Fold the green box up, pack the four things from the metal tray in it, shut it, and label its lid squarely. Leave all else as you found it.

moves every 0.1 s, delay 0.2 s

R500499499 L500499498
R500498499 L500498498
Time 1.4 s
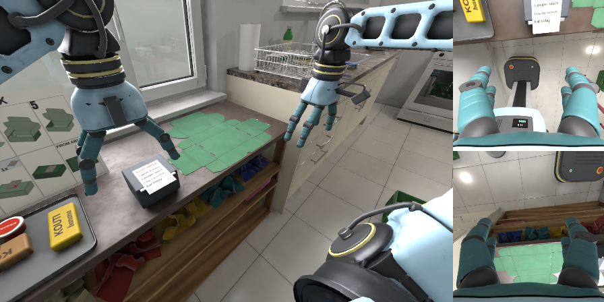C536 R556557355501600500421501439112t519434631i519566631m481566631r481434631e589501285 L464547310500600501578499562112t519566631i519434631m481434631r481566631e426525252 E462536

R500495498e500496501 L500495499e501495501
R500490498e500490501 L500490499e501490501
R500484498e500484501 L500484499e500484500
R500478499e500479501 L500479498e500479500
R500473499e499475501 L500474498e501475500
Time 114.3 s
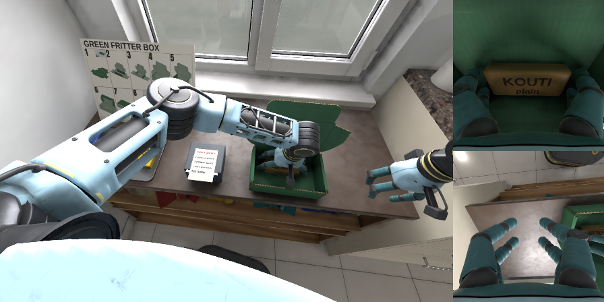C556 R603609298503600508402501520034t518475631i519525631m481525631r481475631e628561221 L550637332502597522401499513112t518576625i519421623m481425626r481575626e476559317 E517556

Lm500501500r500499500
hold
hold
hold
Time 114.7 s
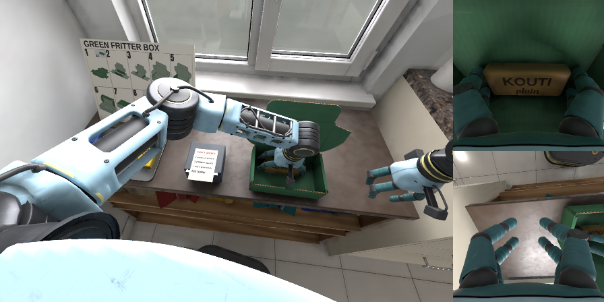C556 R603610298503600508402501520034t518475631i519525631m481525631r481475631e628561221 L550637332502598522401499513112t518573626i519426626m481426626r481573627e476559317 E517556

hold
L498499499
hold
hold
L498499500i500500501
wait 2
Li500501501
L499485499i500502501
L498458497
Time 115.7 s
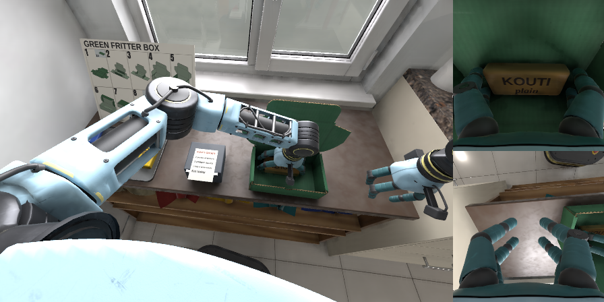C556 R603610298503600508402501520034t518475631i519525631m481525631r481475631e628561221 L550637332502598522401499513112t518573626i519425626m481426626r481573627e475559317 E517556

L490440494
L474437491e472465514
L455450488
L437469486
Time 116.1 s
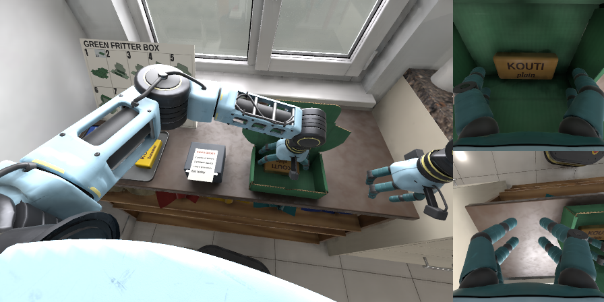C556 R603609298503600508402501519034t518475631i519525631m481525631r481475631e628561221 L547621330503597522401500513112t518574626i519427627m481426626r481573627e470551321 E517556

L426484486499497501500
L420494489499492501500
L418498496499484501500t500501500i500499499m500499500r500501500e431494498
L418502503499476501500
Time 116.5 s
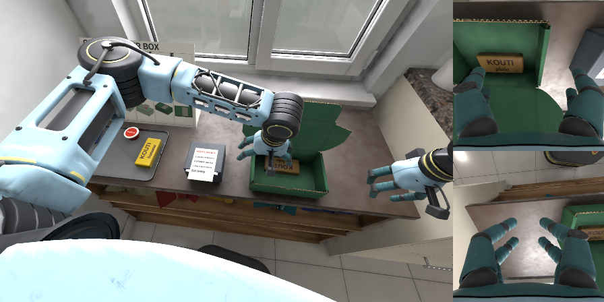C556 R603609298503600508402501519034t518475631i519525631m481525631r481475631e628561221 L528612326503597523401500512112t518574626i519427627m481426626r481573627e454545324 E517556

L419504510499468502500t500502499i500498498m500498499r500502499
L419506516499462502500m500499499
L420506519499459501500i500498499m500499499r500502499e439502476
L419507520499457501500m500499499
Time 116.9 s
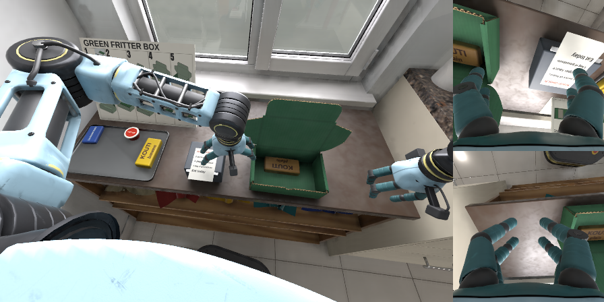C556 R603609298503600508402501519034t518475631i519525631m481525631r481475631e629561221 L497613328495597522403500477112t518575626i519425626m481425626r481575626e425545320 E517556

L419507520500457501500t500501499i500498499m500498499r500502499
L418508520500457501500
L418507520500457501500t500502499i500498499m500498499r500502499
L419507520500457501500r500501499
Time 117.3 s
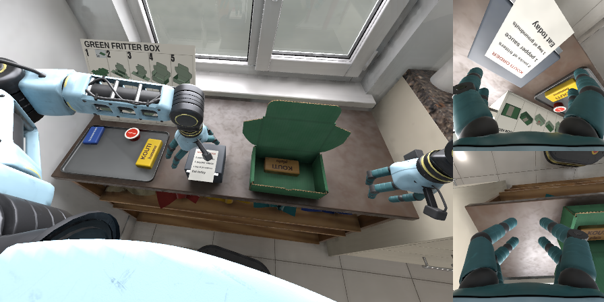C556 R604610298503600508402501519034t518475631i519525631m481525631r481475631e629561221 L469617335486598516426500433112t518576625i519424625m481423625r481577625e404547309 E517556

L419507521500457501500t500502499i500498499m500498499r500502499
L419508521500457501500i500499499r500501499
L433506517500465501500m500499499r500501499
L458503510500478501500
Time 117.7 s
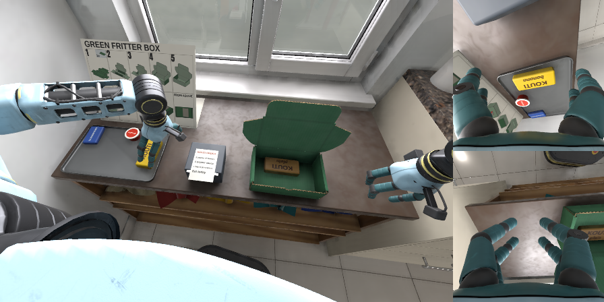C556 R604610298503600508402501519034t518475631i519525631m481525631r481475631e629561221 L445619341481598508462500408112t518578624i519422624m481422624r481578624e394548298 E517556

L482501503
L495500500
hold
hold
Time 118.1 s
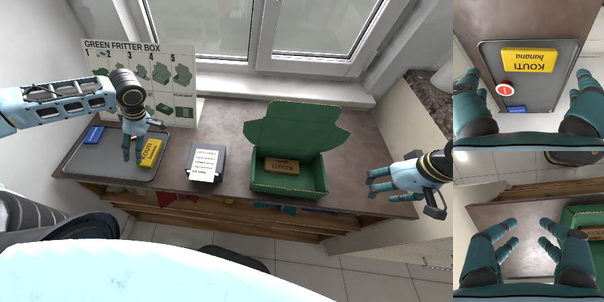C556 R604610298503600508402501520034t518475631i519525631m481525631r481475631e629561221 L431620344479598502486499401112t518579624i519422624m481422623r481578624e389549291 E517556

L498518499
L496534499500501500500
L496541499
L497537499e506503510
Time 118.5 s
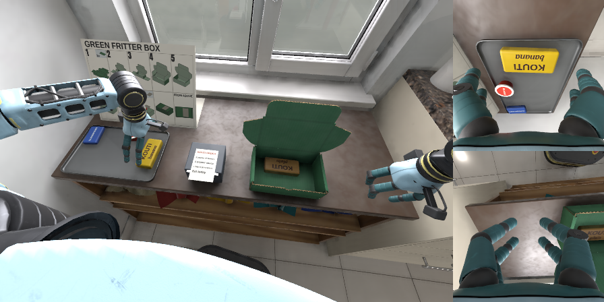C556 R604610298503600508402501520034t518475631i519525631m481525631r481475631e629561221 L430625344478598502486499401112t518579624i519422624m481421623r481579623e390550292 E517556

L499530499501501500500e507504509
L500524500t500494504i500505504m500505504r500494504e506504508
Le504504505
L501505499t500489507i500511507m500511507r500489507
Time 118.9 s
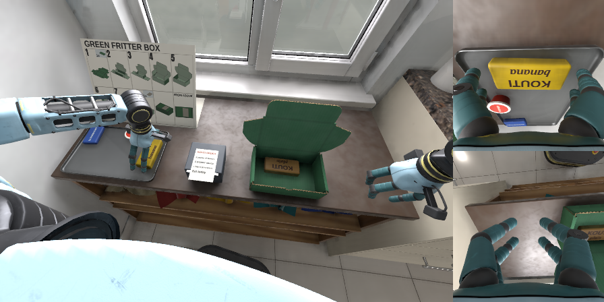C556 R604610298503600508402501520034t518475631i519525631m481525631r481475631e629561221 L430637344478598502485499401112t518578624i519422624m481422624r481578624e392551295 E517556

L501498499t500499500i500514505m500514505r500488505
L501496499i500502501m500514504r500487504
Lt500493503i500508503m500504502r500497501
L500496499t500485506i500513505m500508503r500488504
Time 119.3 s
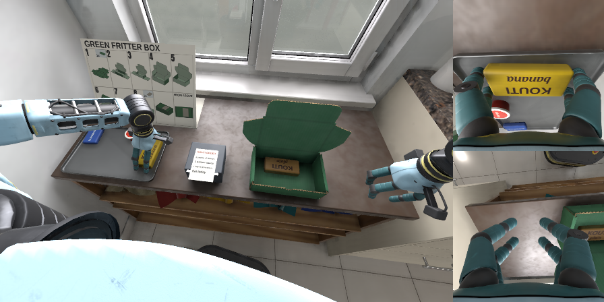C556 R604610298503600508402501520034t518475631i519525631m481525631r481475631e629561221 L430638344478598503485499401112t518575626i519428628m481432629r481570629e392551295 E517556

L500490499t500481507i500522507m500517506r500480506
L500482499i500523507m500520506r500479506
L500478500t500488504i500521506r500482505
L500476499t500489504i500521506m500520505r500482505
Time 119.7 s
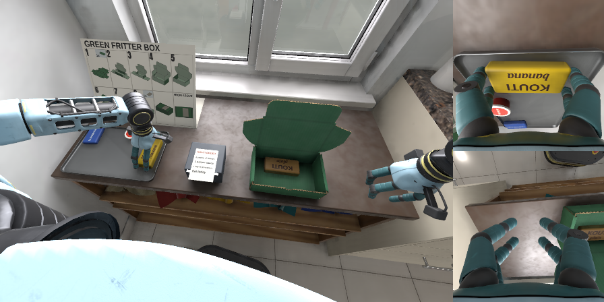C556 R604610298503600508402501520034t518475631i519525631m481525631r481475631e629561221 L430636344478598503485500401112t518567630i519431629m481433630r481565630e392551295 E517556

L500483499i500523506m500513502r500486503
Lt500488502i500520503m500515501r500484502
Lt500490501
Lt500506497i500487496m500486496r500512496
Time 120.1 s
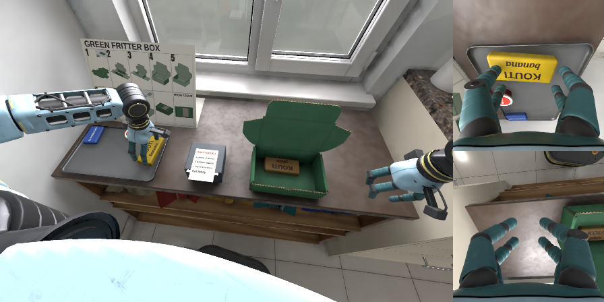C556 R604610298503600508402501520034t518475631i519525631m481525631r481475631e629561221 L430629344478598503485500401084t518554634i519453635m481455635r481547635e390550292 E517556

L500500499t500507498i500490497m500490497r500509497
Lt500500499i500500498m500499498r500500498
Lt500489501i500516500m500515500r500484500
Lt500488501
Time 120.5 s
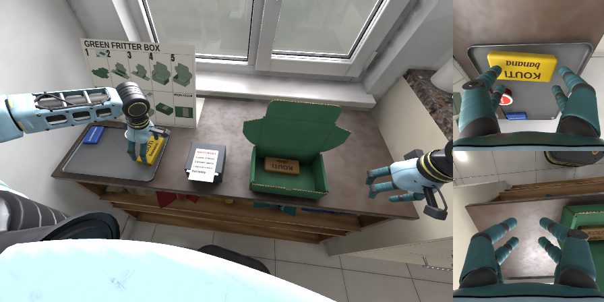C556 R604610298503600508402501520034t518475631i519525631m481525631r481475631e629561221 L430629344478598503485500401089t518555633i519450633m481450633r481550633e390550293 E517556

Lt500508498i500487498m500487498r500513498
Lt500513497i500480497m500480497r500520497
L500499499i500480497r500520497
L500498499m500490498
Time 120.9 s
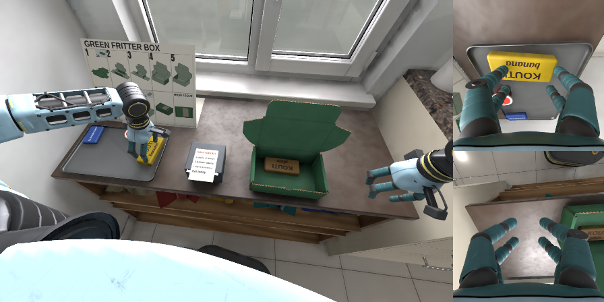C556 R604610298503600508402501520034t518475631i519525631m481525631r481475631e629561221 L430629344478598503485499401087t518554632i519451633m481450633r481549633e390550293 E517556

Lt500502500
hold
hold
hold
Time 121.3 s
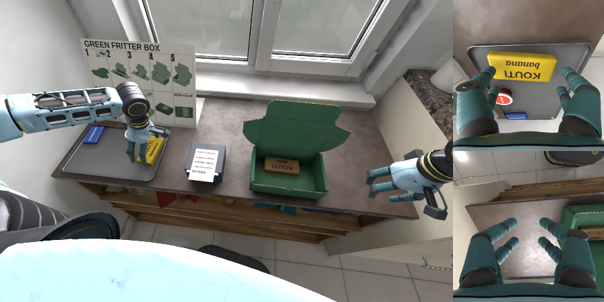C556 R604610298503600508402501520034t518475631i519525631m481525631r481475631e629561221 L430628344478598503485499401102t518559631i519441631m481441631r481559631e390550292 E517556

hold
hold
hold
L501500499
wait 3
L501502502500502500500t500503500i500496500m500496500r500504500
L501504504500504500500t500506500i500494500m500494500r500506500
L502505506500505500500t500517494i500483494m500483494r500517494
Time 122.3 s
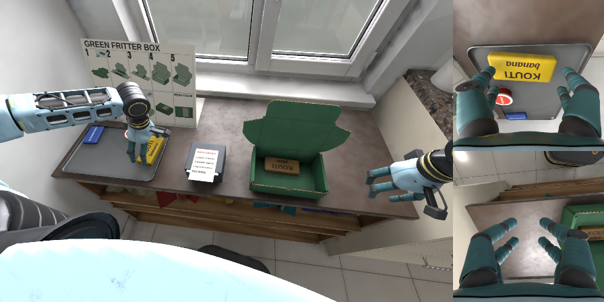C556 R604610298503600508402501520034t518475631i519525631m481525631r481475631e629561221 L431629344478598503485499401102t518560631i519441631m481441631r481559631e391550293 E517556

L502507506500505500500
L502513504t500510494i500489494m500489494
L501520502500502500500
L500521500
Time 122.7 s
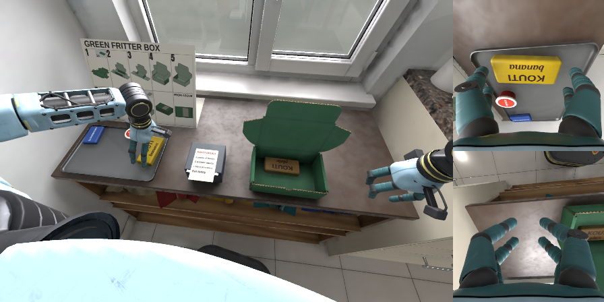C556 R604610298503600508402501520034t518475631i519525631m481525631r481475631e629561221 L431630346478598504480499402112t518573627i519428628m481428628r481572628e392550294 E517556

L499517499r500501499
L500510499
Lt500496503i500504502m500505503r500494503
L501499500t500491506i500504503r500495503
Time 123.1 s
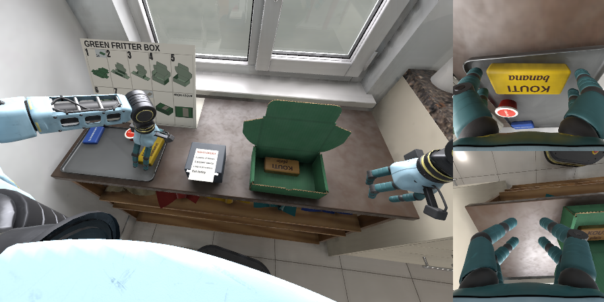C556 R604610298503600508402501520034t518475631i519525631m481525631r481475631e629561221 L431638347478598504478499402112t518577624i519424625m481423625r481576625e393552297 E517556

L501497500t500490506i500509506m500510506r500490506
L501496501t500502499i500506504m500511505r500490505
L501497501i500498498m500511503r500489503
L500497500t500495502i500505502m500501500r500499500
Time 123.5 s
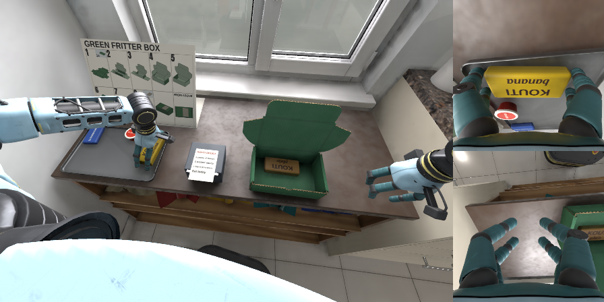C556 R604610298503600508402501520034t518475631i519525631m481525631r481475631e629561221 L432638347478598504478499402112t518571629i519426627m481429628r481570629e393552297 E517556

Lt500488505i500513504m500509503r500490503
L500494499t500483507i500521508m500518506r500482506
L500490499t500485505i500522507m500522506r500479506
L499480499
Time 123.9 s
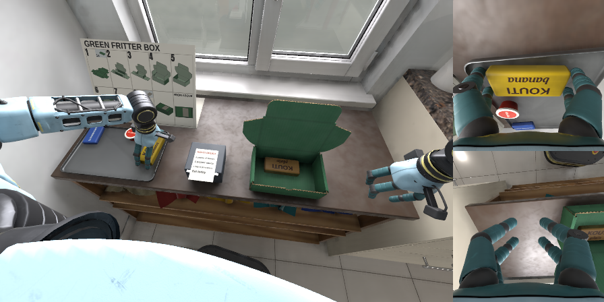C556 R604610298503600508402501520034t518475631i519525631m481525631r481475631e629561221 L432637347479598504478499402112t518569629i519430628m481432629r481567630e393552297 E517556

L499472499
L500476499
Lt500488504
hold
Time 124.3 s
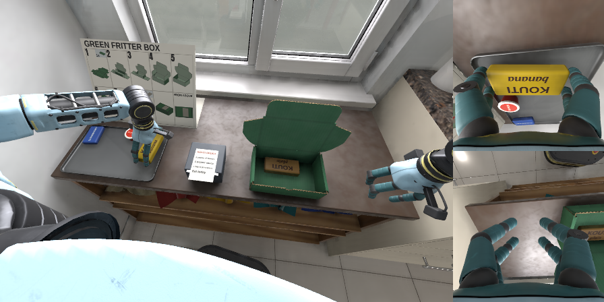C556 R604610298503600508402501520034t518475631i519525631m481525631r481475631e629561221 L432630347479598504478499402112t518567630i519430629m481433630r481566630e392550294 E517556

hold
hold
hold
L518477494500508500500
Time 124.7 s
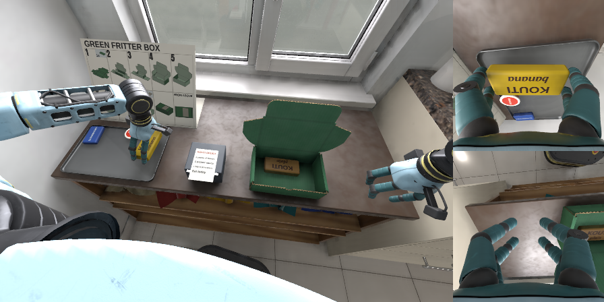C556 R604610298503600508402501520034t518475631i519525631m481525631r481475631e629561221 L432628347478598504478499402112t518568630i519430629m481433630r481566630e392550294 E517556

L537459489500517500500
L557458482500527500500e512490517
L570471477500533500500e522492528
L577485474500536500500e532494535
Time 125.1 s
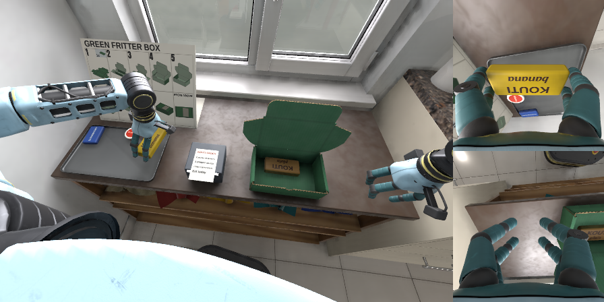C556 R604610298503600508402501520034t518475631i519525631m481525631r481475631e629561221 L442619345480598508463500407112t518568630i519430629m481433630r481566630e393549297 E517556

L580492473500537500500e540495539
L581495473500538500500e549496541
L582495472499538500500m500522506r500480505e556496540
L582495471499538500500e560497536
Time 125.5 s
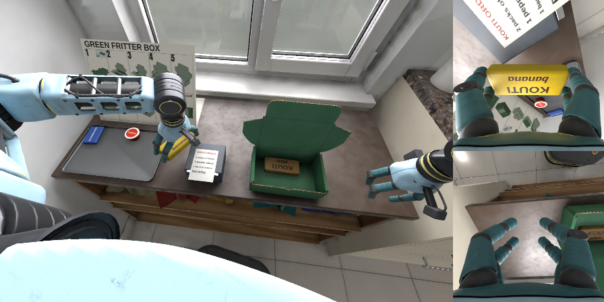C556 R604610298503600508402501520034t518475631i519525631m481525631r481475631e629561221 L466615338483597515431499427112t518568630i519430629m481433630r481566630e401547306 E517556

L582496471499538499500e565498531
L581496472500538499500e567498524
Re500501501 L581496473500537499500e569498518
L578498475500534499500e568501512
